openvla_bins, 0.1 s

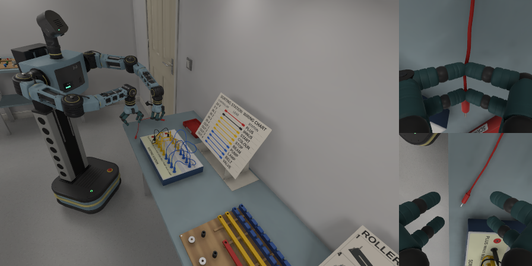R -433 -67 1341, -9 81 58, 83 -26 50, 57, tips 19 -37 119, 19 36 119, -19 37 119, -19 -36 119. L -294 -90 1473, -9 81 58, 32 -52 79, 0, tips 19 5 109, 19 -6 109, -19 -6 108, -19 7 108. Base. Camera 862, 9 -81 -58

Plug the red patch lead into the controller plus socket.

128 128 128 128 128 128 130 128 128 128 128 128 128 128 128 128 128 128 128 128 128 128 128 128 128 0 128 128 128 128 128 128 128 128 128 128 128 128 128 128 128
